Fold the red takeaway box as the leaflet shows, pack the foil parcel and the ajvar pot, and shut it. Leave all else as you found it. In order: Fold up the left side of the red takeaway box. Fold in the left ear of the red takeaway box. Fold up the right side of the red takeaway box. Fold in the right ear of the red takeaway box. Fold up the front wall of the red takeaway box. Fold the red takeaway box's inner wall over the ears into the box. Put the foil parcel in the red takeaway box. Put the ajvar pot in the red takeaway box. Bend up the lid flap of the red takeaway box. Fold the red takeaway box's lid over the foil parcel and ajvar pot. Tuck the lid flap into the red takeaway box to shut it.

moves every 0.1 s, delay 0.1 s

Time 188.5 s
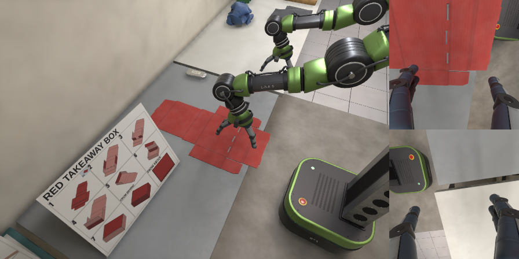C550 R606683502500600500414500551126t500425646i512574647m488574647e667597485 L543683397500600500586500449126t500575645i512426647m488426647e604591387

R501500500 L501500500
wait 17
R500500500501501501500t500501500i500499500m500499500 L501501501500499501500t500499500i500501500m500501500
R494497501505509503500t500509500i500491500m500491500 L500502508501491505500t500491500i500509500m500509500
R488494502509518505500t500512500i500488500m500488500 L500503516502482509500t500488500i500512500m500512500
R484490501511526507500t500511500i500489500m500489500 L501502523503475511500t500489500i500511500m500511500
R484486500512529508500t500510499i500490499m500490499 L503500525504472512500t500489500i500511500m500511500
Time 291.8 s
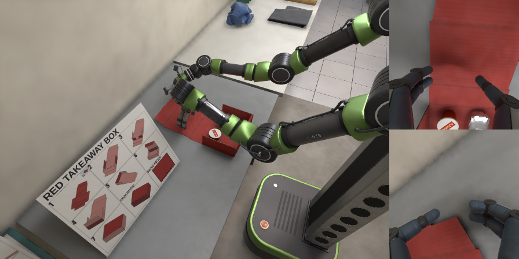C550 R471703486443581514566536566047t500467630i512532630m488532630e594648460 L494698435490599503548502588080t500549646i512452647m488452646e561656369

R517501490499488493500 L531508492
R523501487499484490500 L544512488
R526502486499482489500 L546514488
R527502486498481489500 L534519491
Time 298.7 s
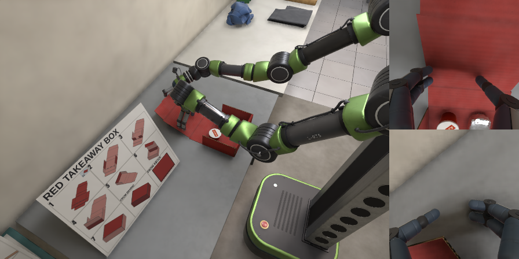C550 R469705484443581513565536567048t500467630i512532631m488532631e592647460 L494701435490599503547502588080t500550646i512452647m488452647e561656369

R492503481 L501513500
R492501482 L501515500
R495500486 L501518499
R498499492 L501519499
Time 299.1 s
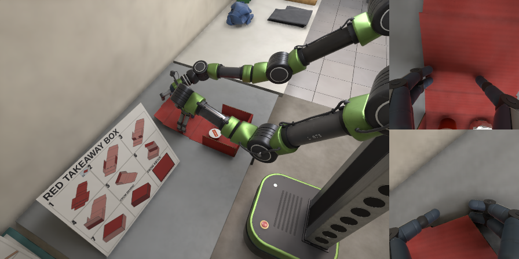C550 R466706478443581513565535567047t500467630i512532631m488531630e590646458 L494705436490599503547502588080t500549646i512452647m488452647e562656369

R502494494499496501500 L501519499500499500500
R505489493498491501500 L501521499
R508484492497488499500 L500521499
R511481491496486496500m500497499 Lm500501501
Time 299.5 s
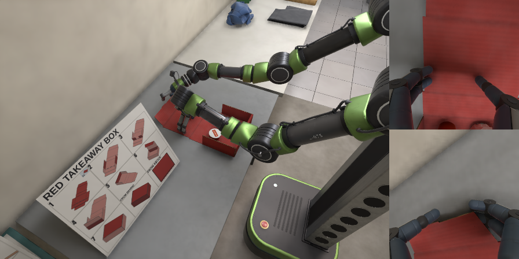C550 R467704476441580509561537570049t500467630i512532631m488535632e590646458 L494706436490599504547501588080t500548645i512452647m488451646e561656369

R515481489495486493500m500496499
R519482488494486492500m500495498
R523486487494486490500 Lm500502502
R526492486494488489500m500494498
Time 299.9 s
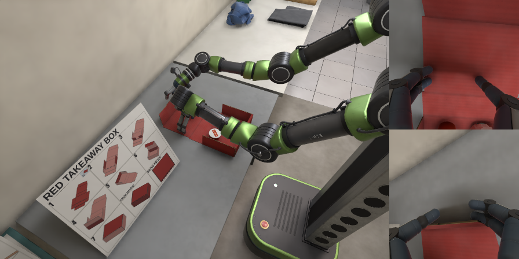C550 R472698472446584496552537577049t500467630i512532631m488534632e592647459 L494706436491599504547501588080t500548645i512452647m488451645e561655369

R527500485494490488500m500495498 Lt500502501m500502503
R526506485494492488500 Lm500503503
R523511486 L501520498t500502502
R520514488
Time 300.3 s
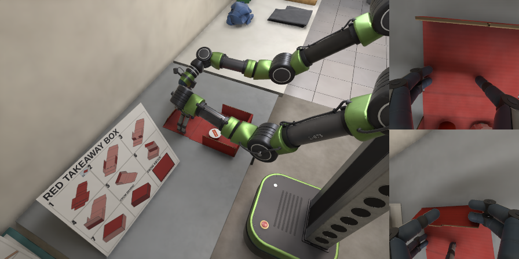C550 R481697467457589485547537580047t500467630i512532631m488530630e594648460 L494706436491599503547501588080t500549645i512452647m488451646e561655370

R513513492 Lm500503503
R505508497m500501500
R492500505500504499500
R481495511500508499500
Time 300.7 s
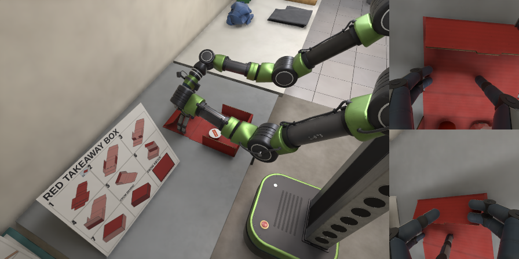C550 R486699464459590483547536581046t500467630i512532631m488529629e597651459 L494706436490599504547501588080t500549646i512452647m488452647e561655369

R471496517500512499500m500502501
R465503520500514500500m500503501 L501519498
R466515522499514500500 L501508498
R471523522500512501500m500502501 L501496498t500502500
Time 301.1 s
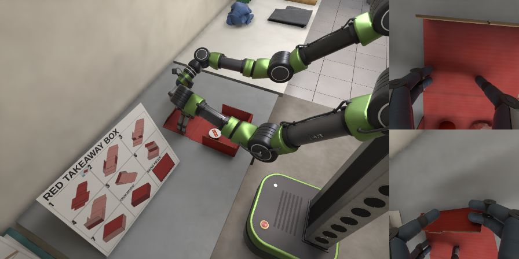C550 R477698470459590488557536574047t500467630i512532631m488531630e591646460 L494706436490599503547502588080t500549646i512452647m488452647e561655370

R481520517500508501500m500502501 L501494499t500502500
R491512510m500501501 L501494499
Rm500499500 Lt500500499m500501500
Rm500499500 L502497499t500499499m500500499
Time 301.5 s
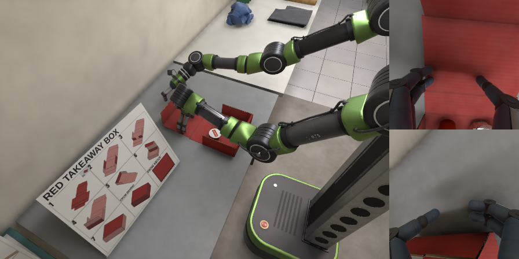C550 R471704475457590491563536569048t500467630i512532631m488533631e584638463 L494704436491600503547502588080t500551646i512452647m488454649e561656369

R501500500 Lm500498498
Lt500499500
R503490505500498500500 Lt500509500i500491500m500489499
R507472513500496500500 Lt500517500i500482500m500481499
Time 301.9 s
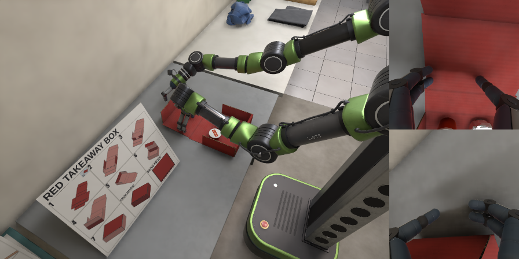C550 R471704475457590492563536569048t500467630i512532631m488532631e584637463 L494704436490599503547502588080t500550645i512452647m488452647e562656369

R514454520500493501500 Lt500516500m500483500
R521446522500490501500
R533453513500487501500 L504490498500500502500
R547470497500485502500 L511471494499499505500
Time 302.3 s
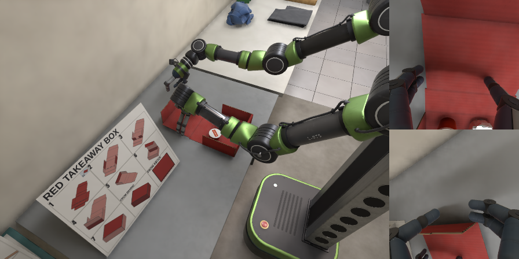C550 R475690481457589488557537573048t500467630i512532631m488532631e587640466 L494704436490599503547502588115t500567645i512435647m488434647e562656369

R558488481500484502500 L519453490498499509500
R563501472499484502500 L527445485497498511500
R555514472499486501500 L536452478497498513500
R539530477499488501500 L545470469497497513500
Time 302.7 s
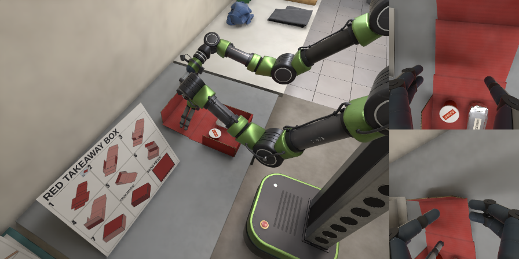C550 R492685476457588481543538582048t500467630i512532631m488532631e599651464 L499689432481598501545508589116t500567645i512434647m488434647e567660367

R522543484500491500500 L553487462496497514500
R510551490500494500500 L556499457496497514500
R504545494 L558503455496497514500
R502530497 L558505454496497514500
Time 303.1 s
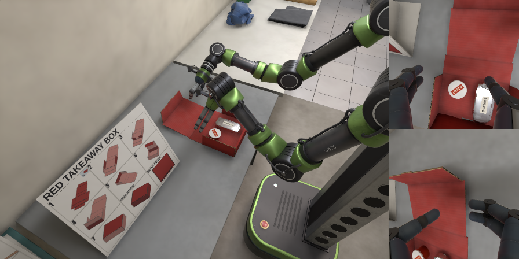C550 R499698471459588477535538586048t500467630i512532631m488532631e606657461 L515684421465594497540518590116t500567645i512434647m488434647e582668358

R501514498500499500500 L552511460497498512500
L539522469497499510500
L524532480498499506500
L512540490
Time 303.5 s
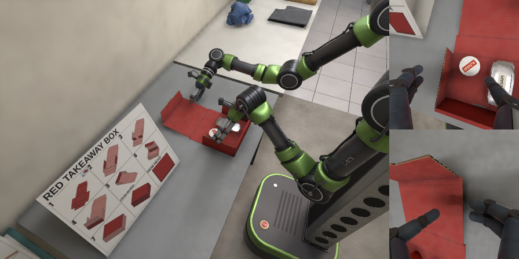C550 R500703470459588476534539586048t500467630i512532631m488532631e606657461 L530688409454588493535526590116t500567645i512434647m488434647e602673343

L506536496
L503525498
L502512499
hold
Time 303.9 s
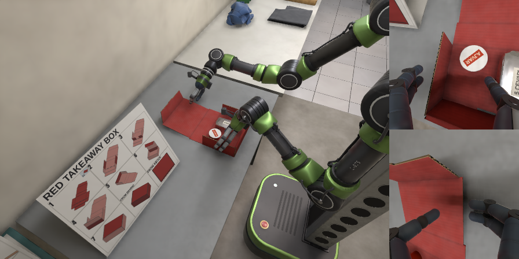C550 R499703470459588476534539586048t500467630i512532631m488532631e606657461 L532698407452588492535527590116t500567645i512434647m488434647e608673336

hold
hold
R488505505 L501506499
R477509508500499501500 L500512499500499500500
R476510506 L500517499
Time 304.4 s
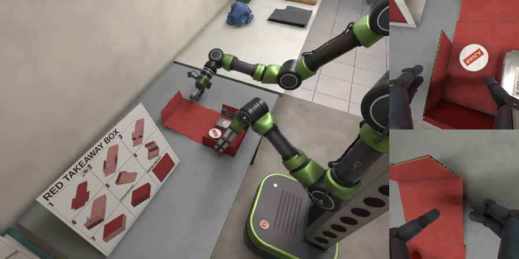C550 R499704470459588476534539586048t500467630i512532631m488532631e605656461 L532699407452588492535527590116t500567645i512434647m488434647e608673336

R483508499 L500519499
R490505492500500500500 L501519499
R492503487 L501522498
R492502486 L500522498t500502500
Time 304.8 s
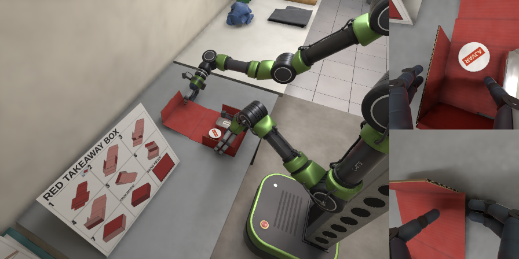C550 R492706471459588476533539586047t500467630i512532631m488532631e598650464 L532702407452588494534525591114t500565646i512434647m488434647e609673334

R494499486499500501500 Lt500504500
R504486485497498506500 L500520497
R518472485494496511500 Lt500506499
R528469486491495515500 Lt500507499
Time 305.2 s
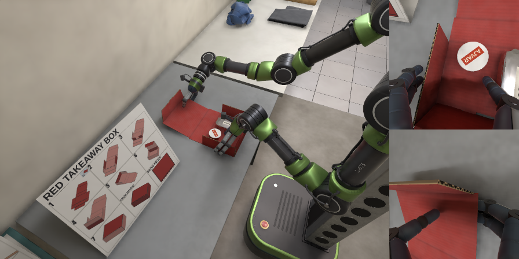C550 R491705466458587475532540586048t500467630i512532631m488532631e598651462 L532703407453588499535520592112t500563646i512434647m488434647e611673333

R532473487489494516500 Lt500508499
R532479488489493515500
R532483488490493515500 Lt500509499
R532487487492494515500m500499499 Lt500510498
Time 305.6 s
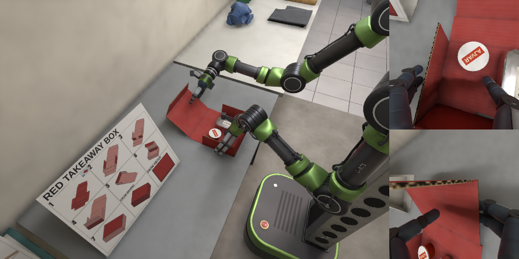C550 R500695461446576464519553583048t500467630i512532631m488533631e610660459 L532703407453588499534519592112t500564646i512434647m488434647e611673333

R533490486495495515500
R532489486499496516500 Lt500511497
R532486485503497517500
R531484486506496518500 Lt500512497
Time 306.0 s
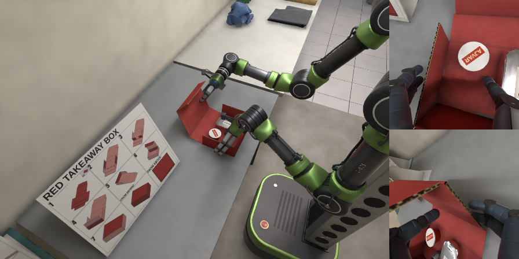C550 R510690457436563456504560580048t500467630i512532631m488533631e621666455 L532703407453588499535519592113t500564647i512434647m488434647e611673333

R530483486507496518500
R530485486508494518500m500497498 Lt500512496
R529488487507492517500m500495498 Lt500513496
R521493490505494512500
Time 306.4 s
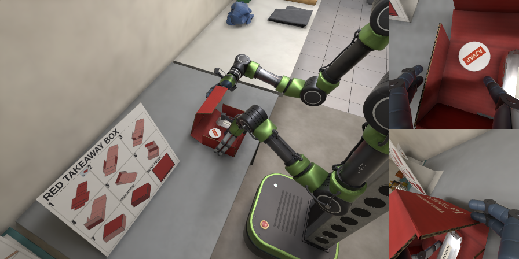C550 R519685452426553457488552584049t500467630i512532631m488535632e633670449 L532703407453588499535519592114t500565646i512434647m488434647e611673333

R512498495m500494497 Lt500513496
Rm500493497
hold
Rm500493497
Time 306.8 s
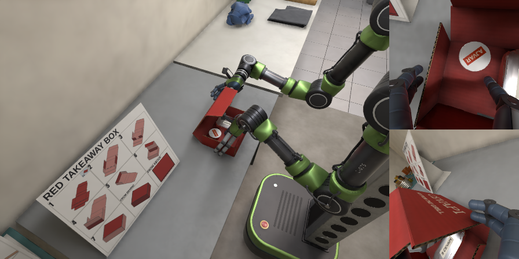C550 R524682450423546456478546586050t500467630i512532631m488534631e637671447 L532703407453588499534519592115t500566646i512434647m488434647e611673333

Lt500514496
Rm500492498 Lt500514495
hold
R501503501 Lt500514495
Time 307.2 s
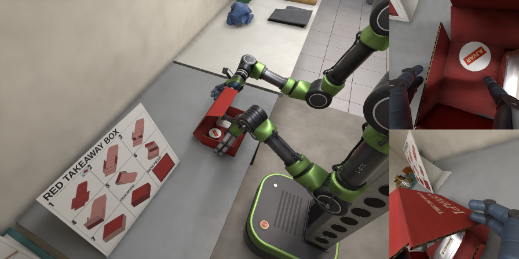C550 R524682450423546455477546586050t500466630i512532631m488534630e637671447 L532703407453588499534519592115t500566646i512434647m488434647e611673333

R503502500498501497500t500501499
R504502499498501496500m500492498 Lt500514495
R505502499497501494500t500502499
R505504498496501493500
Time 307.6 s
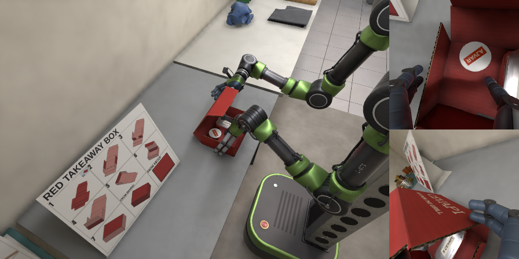C550 R525681449424547455478546586050t500465629i512532631m488533631e637671447 L532703407453588499534519592115t500566645i512434647m488434647e611673333

R505505498496502493500m500492497 Lt500514496
R505507498496502493500t500503499
Rm500491497 Lt500515496
R499509502496503493500t500504500
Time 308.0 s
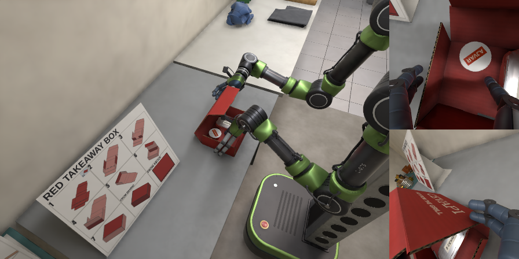C550 R526680449426549454479548585051t500465629i512532631m488533631e638671447 L532703407453588499534519592115t500567645i512434647m488434647e611673333

R489511507494505490500
R479515513492508486500t500505500
R470519517490510483500m500491497
R467522519490511482500t500506500
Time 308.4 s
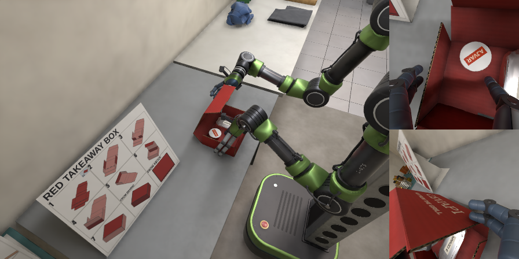C550 R522682451428553455485552584050t500465629i512532631m488532631e634671449 L532703407453588499534519592116t500567646i512434647m488434647e611673333

R469522519490511482500
R475520520491509484500t500506499
R482516521492508486500t500505499
R491512526494506488500m500497498 Lt500515494
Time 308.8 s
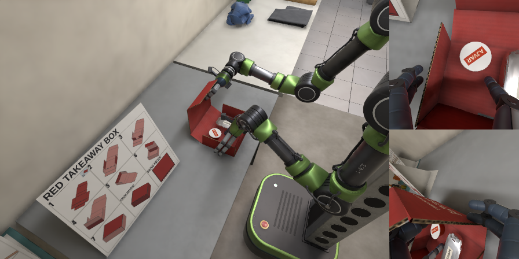C550 R513687457434561455502561579044t500468630i512532631m488527629e626668453 L532703407453588499534519592116t500567646i512434647m488434647e611673333

R500507533495506491500m500499499 L501519500
R507501541496505492500t500501500m500502500 Lt500509496
R513496548496506493500t500498501m500503501 Lt500503499
R513495543496505494500t500496501m500505502 Lt500498501
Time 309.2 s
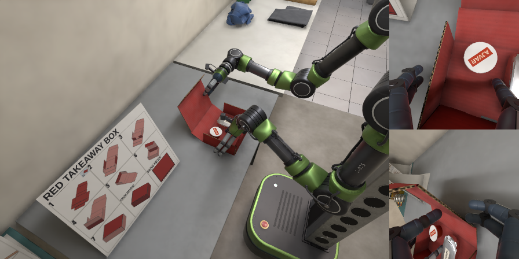C550 R513689467438565455513565575041t500471629i512532631m488526628e622666458 L532704407454589499534519592126t500581640i512434647m488434647e611673333

R509498529t500496500m500505502 Lt500494503
R504500514 Lt500491504
Lt500489505
R500501502500500499500 Lt500487506
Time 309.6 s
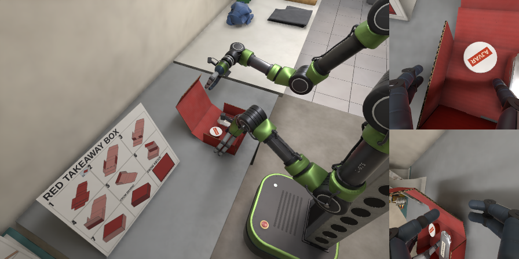C550 R516687476439566456518566573047t500467629i512532631m488531630e622664462 L532704408454589499534519592126t500580640i512434647m488434647e611673333

Rm500501500 Lt500484506
Lt500482507
R500502501500501499500 L500515496t500481507
R502501506502504494500 L500508495t500479507
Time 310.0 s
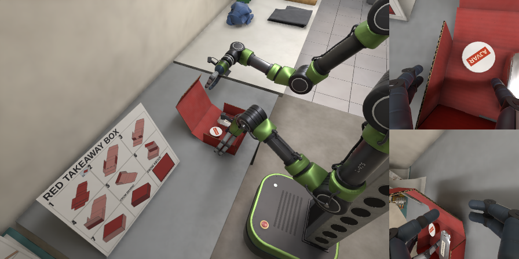C550 R516687477440566455519566573048t500467629i512532631m488532630e621664462 L532704408454589499534518592126t500577642i512434647m488434647e611673333

R504500512503508488500 L499501495t500478507
R504499516504510483500 L499492495t500476507
R503498516504511481500 L499482495492500503500t500477506
R500497514504512480500 L501466496497500503500
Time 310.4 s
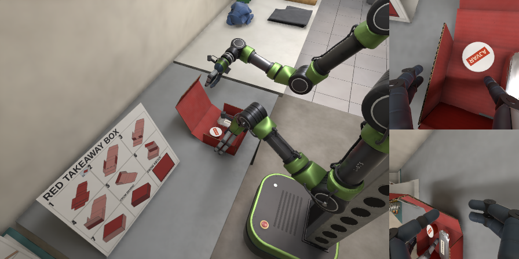C550 R518687481445575462533561572048t500467629i512532631m488532630e622664462 L532702407454589495534523591109t500561648i512434647m488434647e610673334

R499497512504512480500 L504452498502501504500t500504499
R497497510505512480500 L512451500508502506500t500512497
R495497508505512480500 L521459502512503507500t500513497
R494496506505512480500 L531475505515503508500
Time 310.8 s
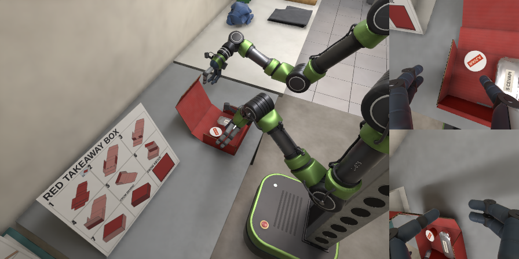C550 R517686485460587472554547569048t500467629i512532631m488532630e619663463 L534688407449586499534521592110t500561648i512434647m488434647e609673335

R494496504504512480500 L539490508518504509500t500504499
R493495500504512480500 L543499509519504510500t500502499
R493495496505512480500 L545504509520504511500
R492495490505511480500 L545505509521504510500
